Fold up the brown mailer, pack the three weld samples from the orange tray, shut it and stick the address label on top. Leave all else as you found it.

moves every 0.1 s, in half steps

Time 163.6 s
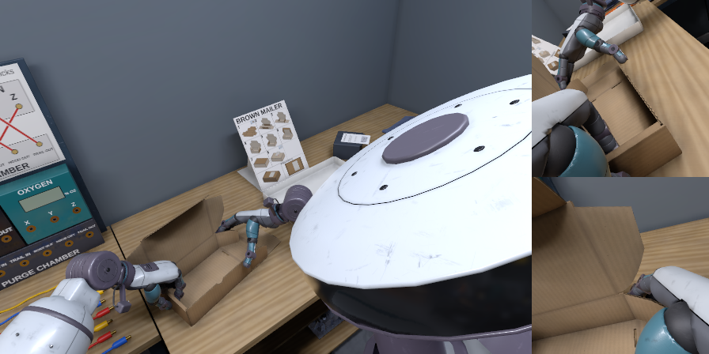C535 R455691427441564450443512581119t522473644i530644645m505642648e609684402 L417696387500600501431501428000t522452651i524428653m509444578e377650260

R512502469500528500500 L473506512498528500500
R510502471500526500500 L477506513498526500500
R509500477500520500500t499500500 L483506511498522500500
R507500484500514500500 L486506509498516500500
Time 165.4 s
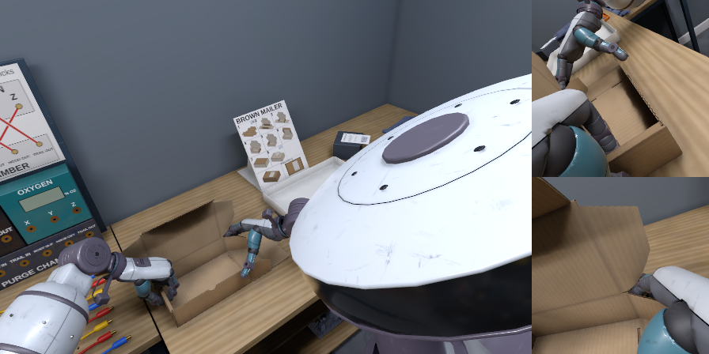C535 R456690420434563459459515590119t519471643i530646643m505645646e611691394 L412696390500600500418500443000t522452651i525428653m509444578e377650268

R515480517492498496500t503492495i500509492m501508492
R532470532494498494500t502490490i500512489m501511488e522460533
R546464541501498490500t500493492m500510490
R559462545511496483500i500504497m500506495
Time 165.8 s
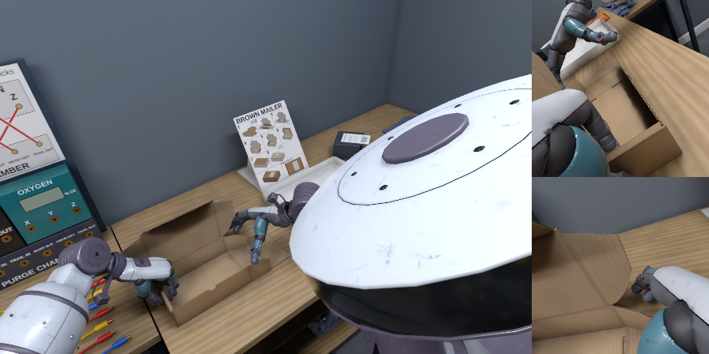C535 R464684426438566458459519589119t521459633i530658632m506657634e614684400 L412696390500600500418500443000t522453651i525428653m509444578e377650268

R569462542519494479500
R570468534523488479500
R559480519523480483500
R548490507523476487500
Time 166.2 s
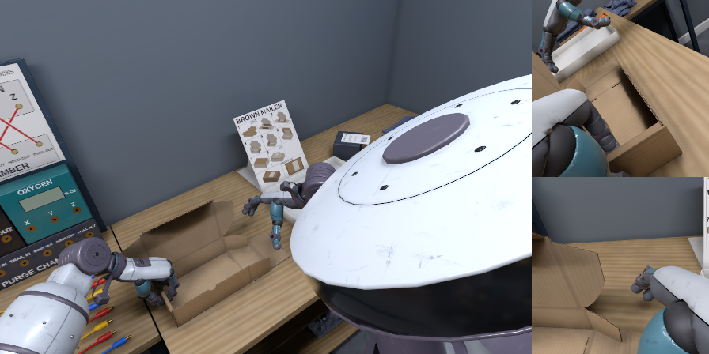C535 R478679432452580465452510587119t521459632i530658633m506658634e624672406 L412696390500600500418500443000t522453651i525428653m509444578e377650268

R544494501523474489500
R540494502521476489500
R530496500516482491500
R518498501510488495500
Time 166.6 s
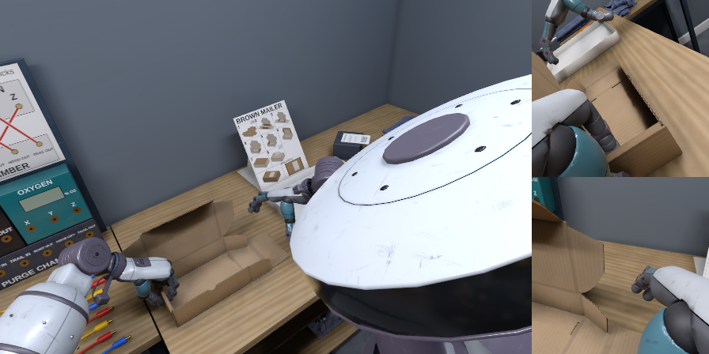C535 R486678433462588471440501580119t521459632i530658633m506658634e631664407 L412696390500600500418500443000t522453651i525428653m509444578e377650268

R508500500
hold
R500502500
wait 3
R502498502
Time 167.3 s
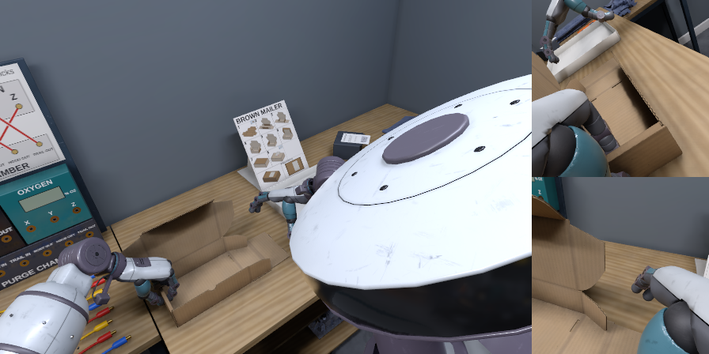C535 R486678433463588471439500579119t521459632i530658633m506658634e633663407 L412696390500600500418500443000t522452651i525428653m509444578e377650268

hold
R502498500
hold
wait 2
Rt500500501i499498502m500497501
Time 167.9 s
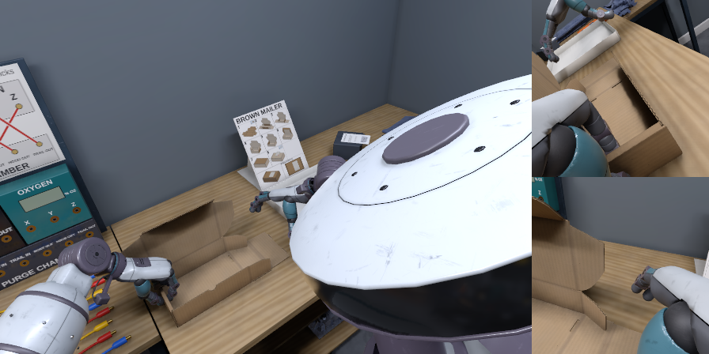C535 R487678433463588471439500579119t521459632i530658633m506658634e633662407 L412696390500600500418500443000t522453651i525428653m509444578e377650268

Rt501506506i497492508m500476507
Rt501514513i494483514m500427499
Rt498523516i493478515m502409474
Rt500520513i495482511m503428458
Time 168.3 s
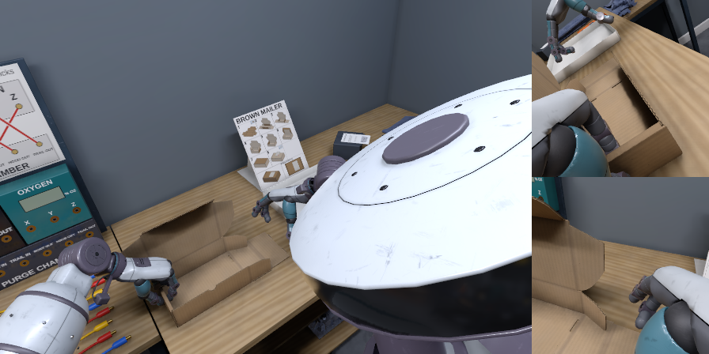C535 R487678433463588471439500579119t521472645i524643646m505587633e633662407 L412696390500600500418500443000t522453651i525428653m509444578e377650268

Rt504513507i498487506m503469465
Rt501506503
Rm500498492
Rm500498494
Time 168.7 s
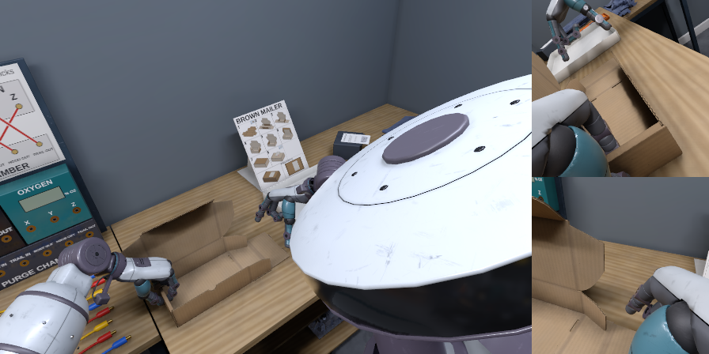C535 R487678433463588471439500579086t522486652i522630652m508556597e633662407 L412696390500600500418500443000t522453651i525428653m509444578e377650268

hold
hold
hold
hold
hold
hold
hold
hold
hold
hold
hold
hold
hold
hold
hold
hold
Lt502489497
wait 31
R500502500t500509501i499489502 Lt501494498i501506498
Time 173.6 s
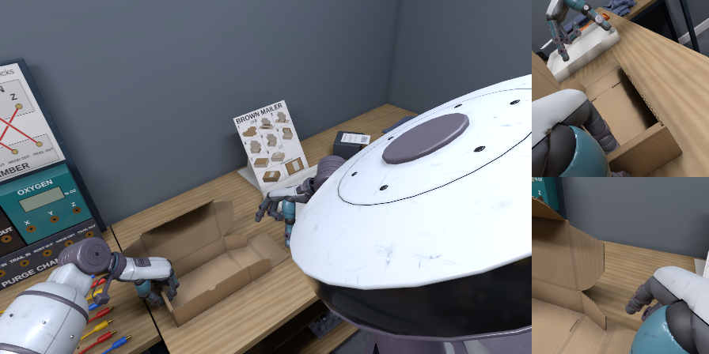C535 R487678433463588471439500579085t521486652i522629652m508554593e633662407 L412696390500600500418500443000t522452652i525428653m509444578e377650268

R500504498t500512501i499486502 Lt501500500i500501500
R502508496t500513501i500485502 L500504500t500501500i500499500
R502508494t500511500i500488500
R502508492t500511500i500489500 L498500500t500501500i500499500
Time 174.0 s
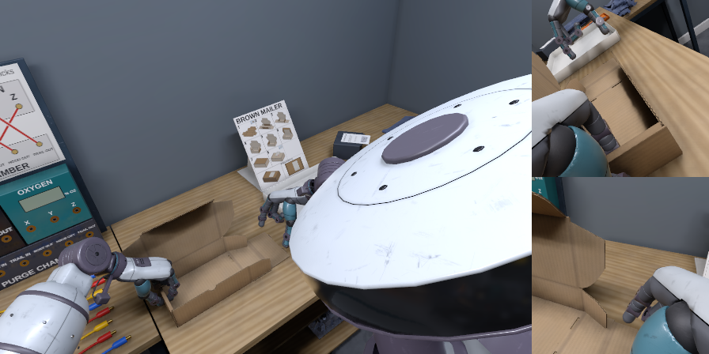C535 R487679432463588471439500579061t521501653i521612655m508554593e634663406 L412696390500600500418500443000t522454652i525426653m509444578e377650268

R502508492t500507500i500496500 L498498500i500499500
R502510492t500507500i500496500 L500496500t500505500i499495500m500500501
R502508492t500503500i500499500 L500488500t500513501i498487501m500501507
R504508492t500509500i501490500m500500499 L502470498500496500500t500513501i498487501
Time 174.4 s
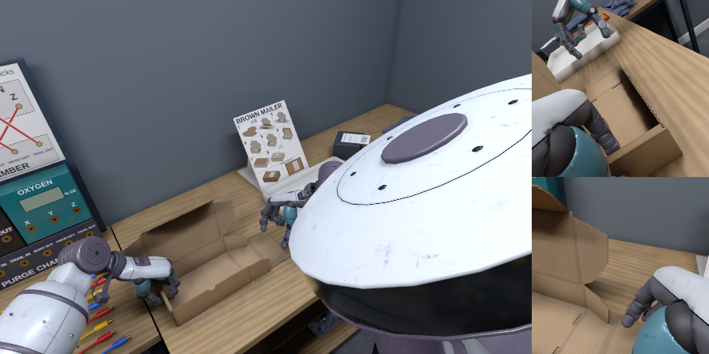C535 R487681430463588471439501579049t522510653i521605655m508554593e635663405 L412695390500600500418500443007t522460652i524420654m509445580e377649268

R504508494500502500500t500501500i500499500m500500501 L502452500500490500500t499510501i498493501m500500507
R502508494t500503500i500497500m500500501 L506436502500484500500m500500507
R502508492t500499500i500503499 L510432505500478498500i500501500m500500507e488470495
R502510492 L517456509498472496500m500500503
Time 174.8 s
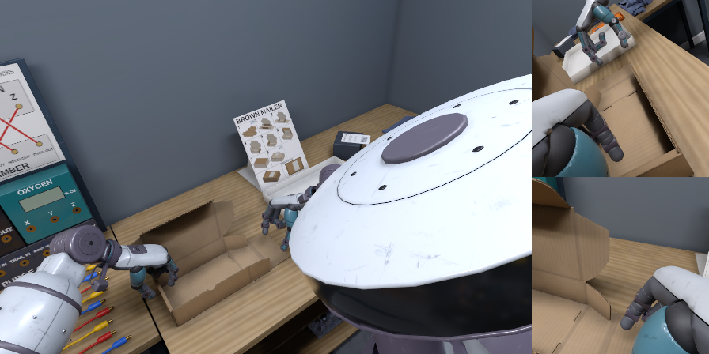C535 R488682429463588471439500579044t522513653i522602654m508554593e636664404 L413683390500600500424500435020t521469653i522413655m509446590e375645267

R502510494i500502499 L521486513496468494500i500501500m500500502
R502510496500502500500 L525502515498466494500m500500502
R502510496 L525504515498464496500
R502510496500502502500t500499499 L525502515498464496500
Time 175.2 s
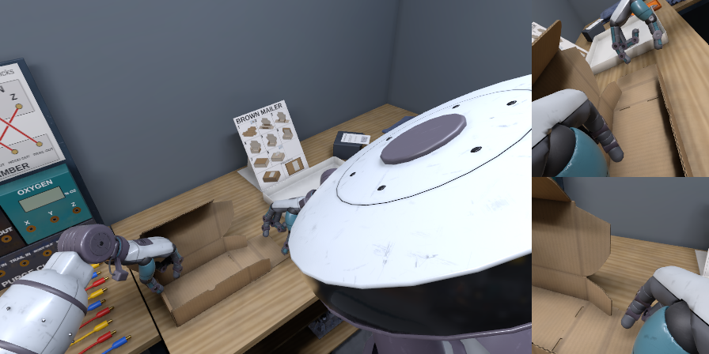C535 R488685428462588471440500580045t522513653i522604653m508554593e637664403 L418682393504600497443500418020t521470653i522414655m509446593e375645267

R502510496498502502500 L523502515498464494500
R502512496 L521508513498464494500
R500510496500502500500e504498498 L519512511498464496500
R500510496500502500500 L512522507500464498500
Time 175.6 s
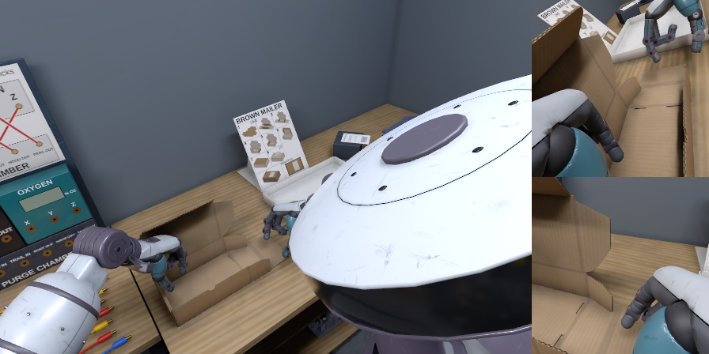C535 R489687427461587471441501581046t522512652i522604653m508554593e638665402 L422683396508600496466499406020t521470653i522414655m509446593e376646267

R502510496498502502500 L506530502502464500500
R502512494498502502500 L502536498502464502500
R500510496 L502534500502464502500
R500510496500502500500 L502536500500464500500e508518494
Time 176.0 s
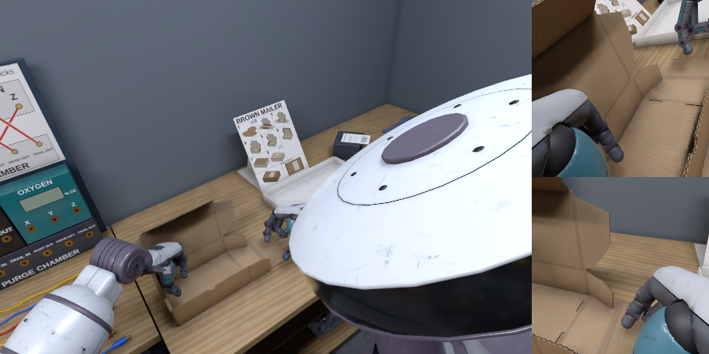C535 R489689426460587471442501582046t522512652i522604653m508554593e638665401 L423690397509600499492500400020t521470653i522414655m509446593e377650264

R502510496 L502534502500464500500e508518496
R502508496500502502500 L500534500500470500500
R500506498 L502536500500476502500
L502538500
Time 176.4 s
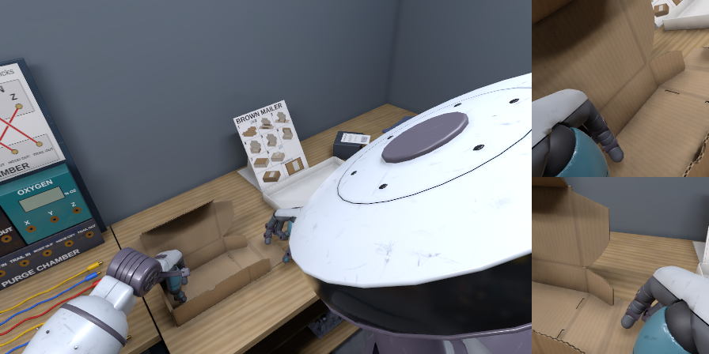C535 R489690425459586471443500582046t522512652i522604653m508554593e639666400 L423697397509600501515500401020t521470653i522414655m509446593e379654264

R500502500 L502536500500496502500
L498536500
L500534500
L500542500
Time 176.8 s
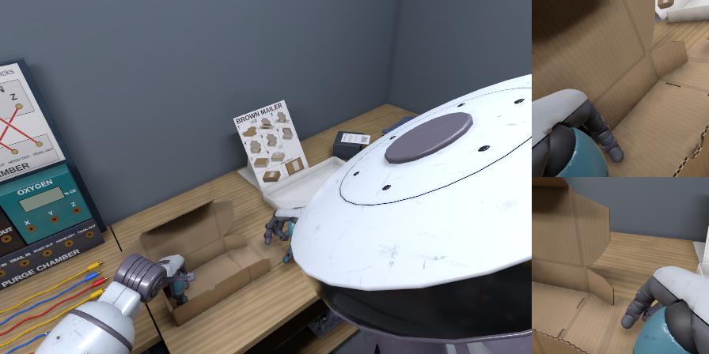C535 R489690425459587472443500582046t522512652i522604653m508554593e639666400 L424701397508600501517500401020t521470653i522414655m509446593e380657264

L500546500
L498548500
hold
Lt500497500i500502500
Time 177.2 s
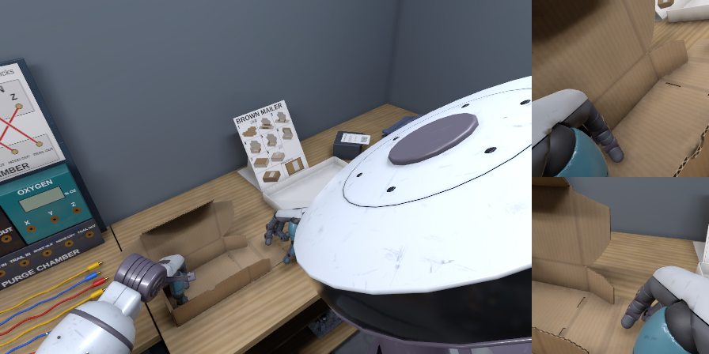C535 R489691425459587472443500582046t522512652i522604653m508554593e639666399 L424701397508600501517500401021t521471653i522414654m509445593e380657264

L500548498t501493499i501505499m500500497
Lt501489498i501509498m500501496
Lt501488498i501510498
R494502506 Lt502485497i502513497m500500496
R492502508 Lt502486497m500500496
